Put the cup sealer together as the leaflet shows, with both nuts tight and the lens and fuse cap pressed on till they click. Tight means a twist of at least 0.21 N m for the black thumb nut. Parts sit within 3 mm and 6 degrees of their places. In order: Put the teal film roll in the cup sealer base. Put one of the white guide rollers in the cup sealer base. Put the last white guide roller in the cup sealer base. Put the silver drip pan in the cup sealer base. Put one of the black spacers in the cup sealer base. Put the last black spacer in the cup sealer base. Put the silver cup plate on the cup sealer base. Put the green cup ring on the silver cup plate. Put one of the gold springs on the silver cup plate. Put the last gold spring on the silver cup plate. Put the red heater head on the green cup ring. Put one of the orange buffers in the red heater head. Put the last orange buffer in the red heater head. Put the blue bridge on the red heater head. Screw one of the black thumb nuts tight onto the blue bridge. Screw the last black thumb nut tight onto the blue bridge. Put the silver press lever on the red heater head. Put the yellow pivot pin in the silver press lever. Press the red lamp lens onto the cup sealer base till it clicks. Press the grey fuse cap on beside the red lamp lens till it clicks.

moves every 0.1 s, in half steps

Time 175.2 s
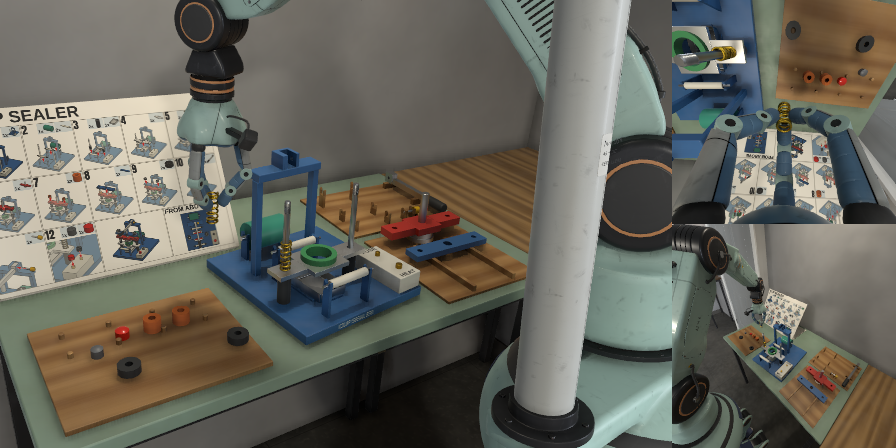C525 R460591462499600500402499480013t500485646i513507646m489507646e530483434

R567434513
R572440517
R575450524
R576462531
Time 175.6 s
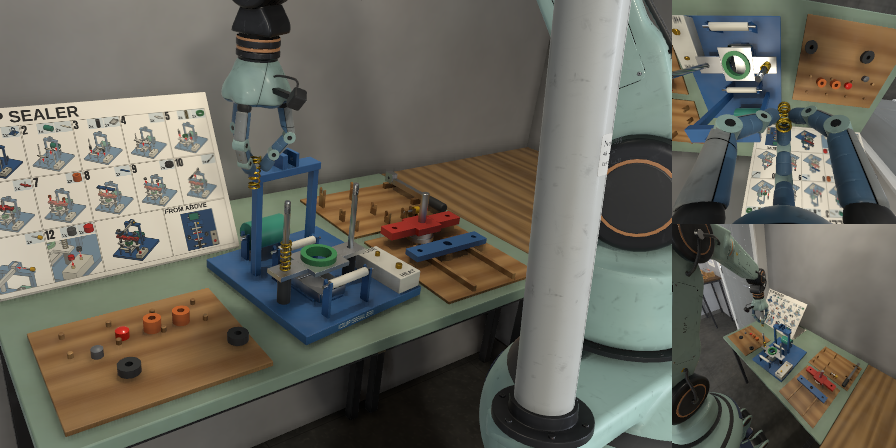C525 R476578466499600500402499480013t500485646i513507646m488506646e545474431

R578474536
R578482541
R575492543
R571500546
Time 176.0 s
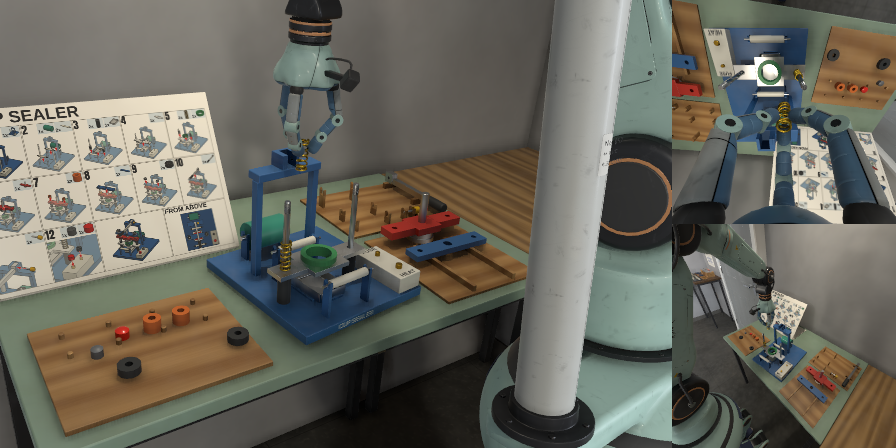C525 R492574474499600500402499480013t500485646i513507646m488506646e555469430

R572502549
R570502548
R566508543
R556520536
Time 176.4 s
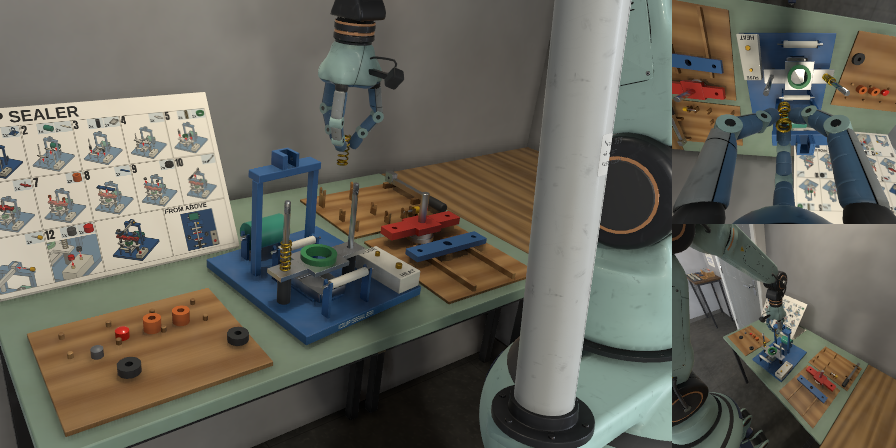C525 R508575485499600500402499480013t500485646i513507646m488506646e561468431

R535526524
R517530511i492493495
R505526503
R501518498
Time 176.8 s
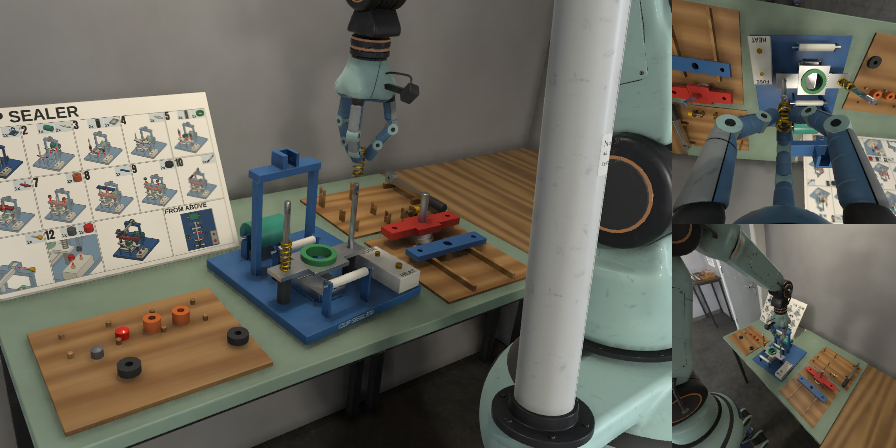C525 R513581488500600500402499480013t500485646i513507646m488506646e560469433

R499510497
R500506500
hold
R500500500
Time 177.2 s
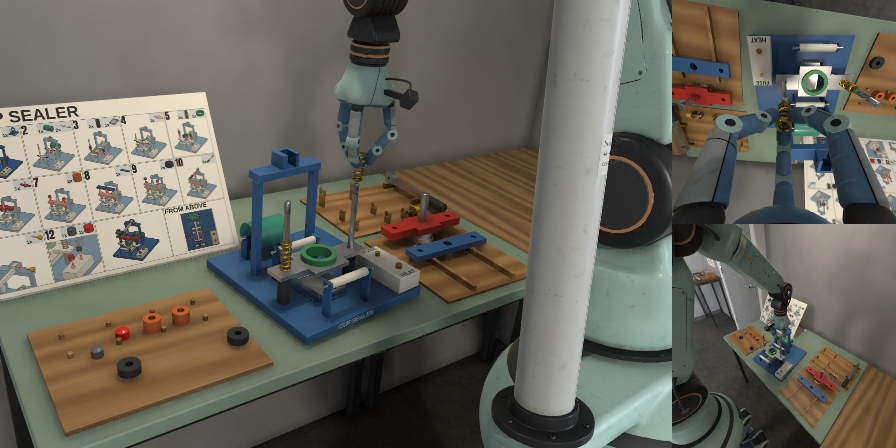C525 R513582488500600500402500480013t500485646i513507646m488506646e559469434

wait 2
R500502500
R500504500
R501506498i492494496m507493496
R501506498
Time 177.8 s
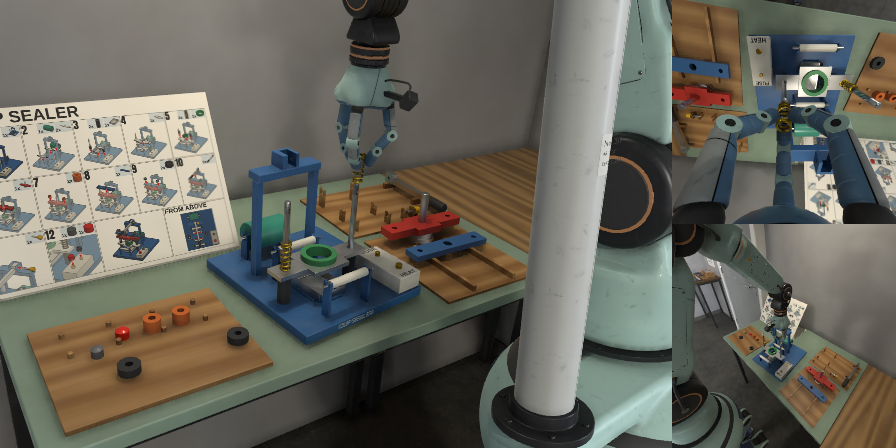C525 R513583488500600500402500480013t500485646i513507646m488506646e559469434

R500508500
R500510500
R498512499
R498510499
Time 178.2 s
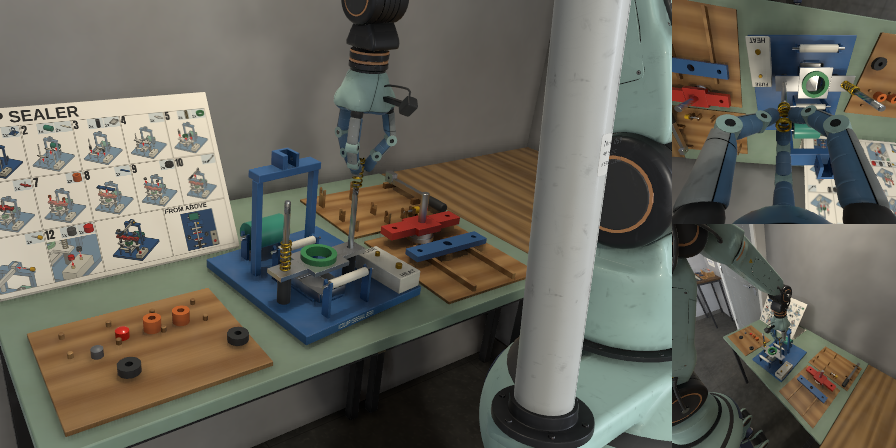C525 R513585487500600500402500480013t500485646i513507646m488506646e559470435

R500510500
R502510501
R502508501
hold
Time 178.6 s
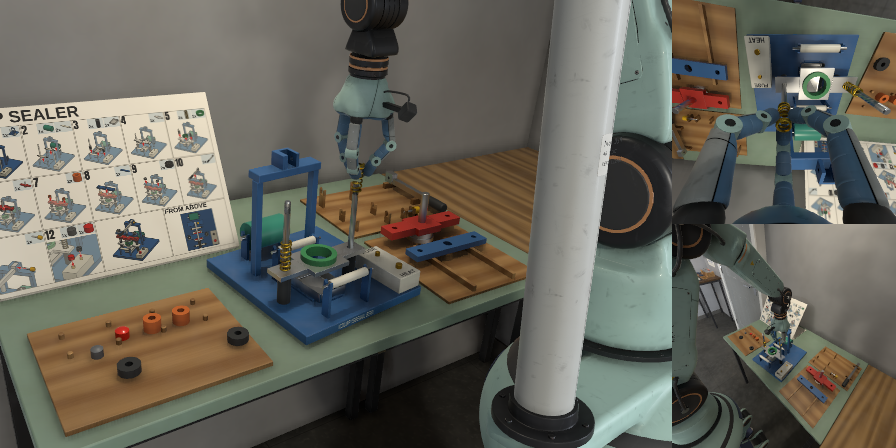C525 R513587488500600500402500480013t500485646i513507646m488506646e558470436

hold
hold
R498500499
R497502501
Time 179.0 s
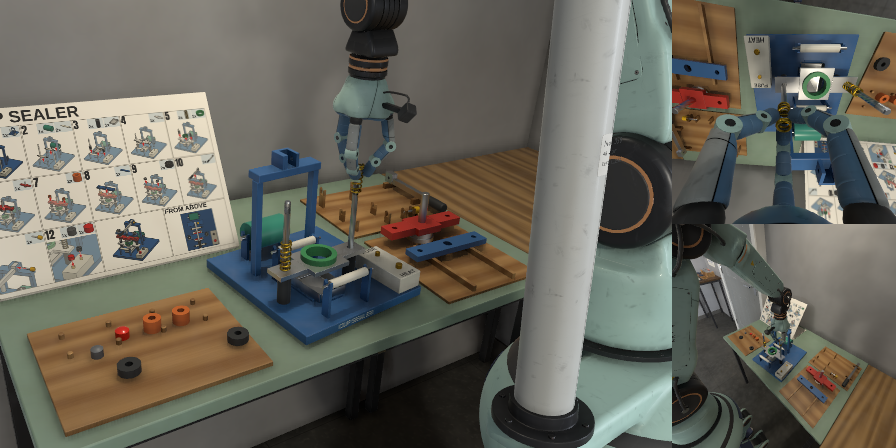C525 R513587487500600500402500480013t500485646i513507646m488506646e558470436

hold
R499504502
R499506502
R500506500
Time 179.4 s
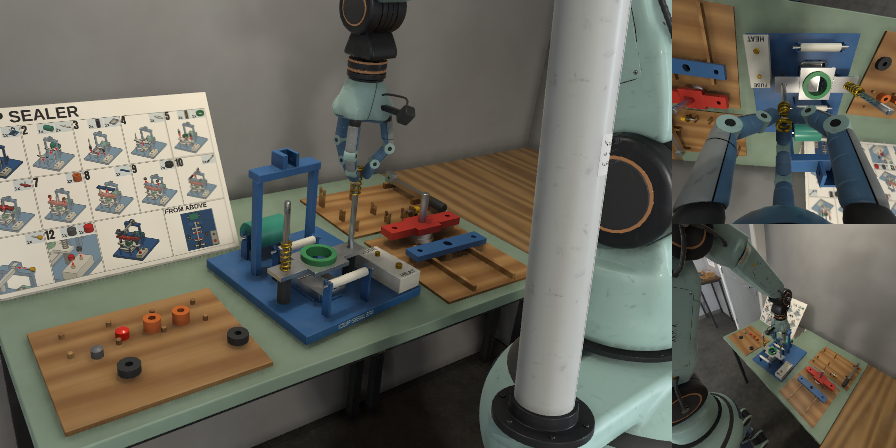C525 R512588488500600500402500480013t500485646i513507646m488506646e557471437

R500506500
R500506500
hold
R500502500
hold
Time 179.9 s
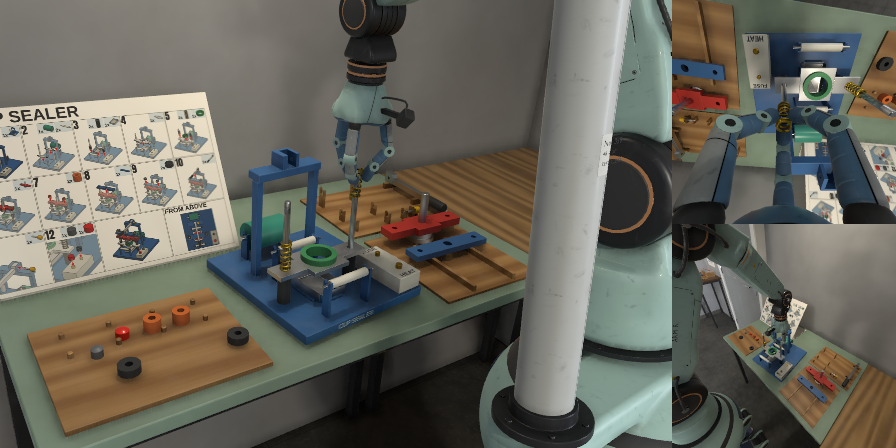C525 R512589488500600500402500480013t500485646i513507646m488506646e557471437

hold
hold
R500504500
R502510501
R502516501
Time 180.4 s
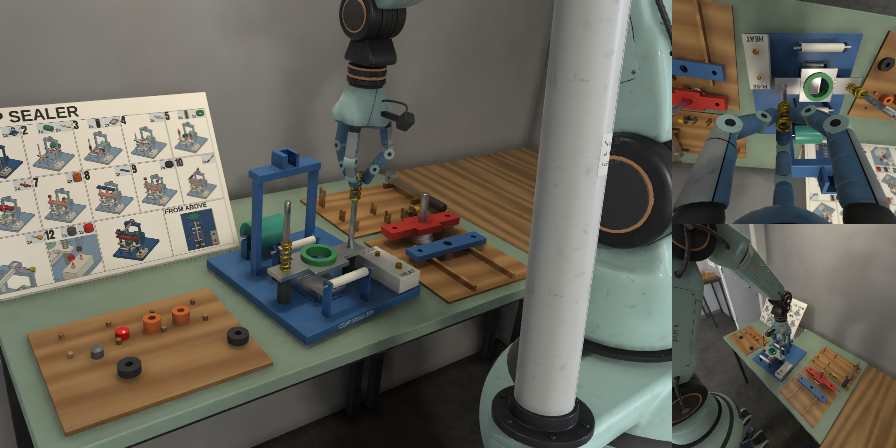C525 R513591488500600500402500480013t500485646i513507646m488506646e556471438

R501518498
R501522498
R500524500
R499528502
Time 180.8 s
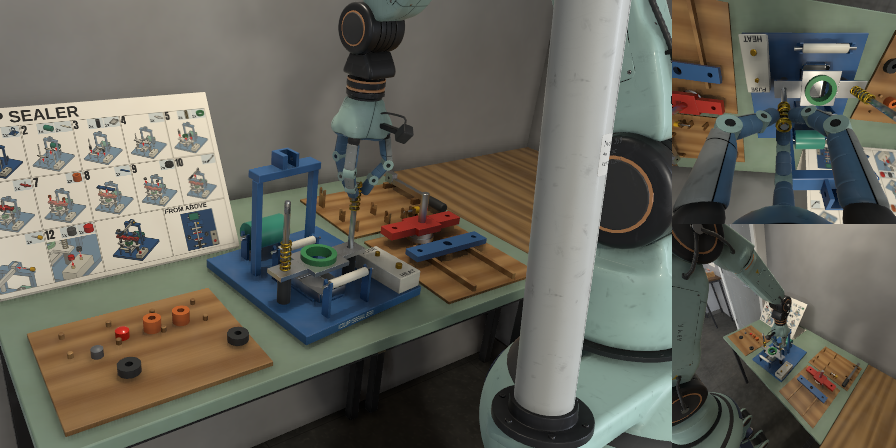C525 R513596488500600500402500480013t500485646i513507646m488506646e554473440

R500530500
R500534500
R501534498
R500538500
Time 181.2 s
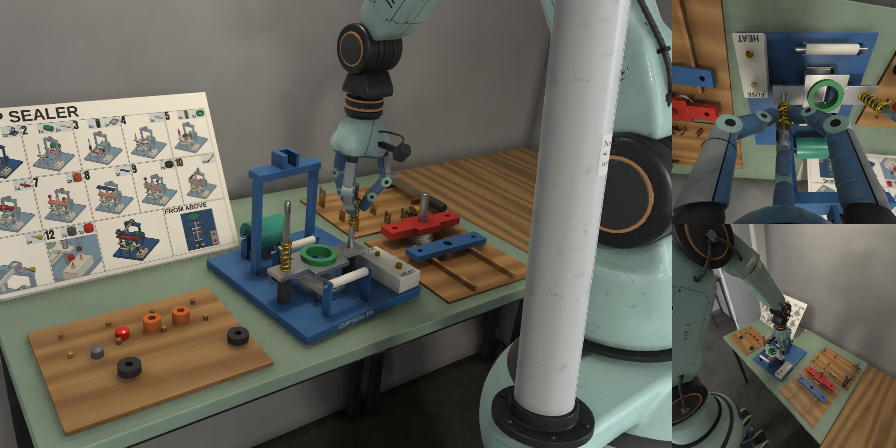C525 R513602488500600500402500480013t500485646i513507646m488506646e552475443

R499538502
R499536502t500509496m508494496
R501530503
R502522501
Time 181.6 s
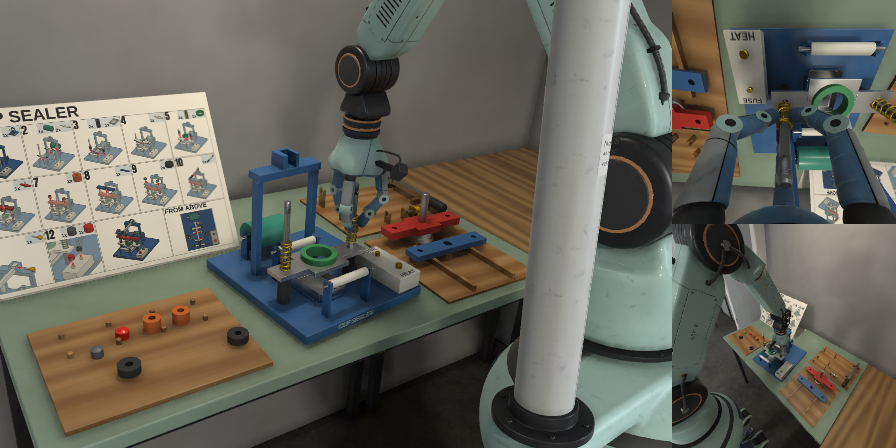C525 R513610488500600500402500480013t500486646i514507646m488506646e548479447

R500516500
hold
hold
hold
Rt500507497i494495497m506495497
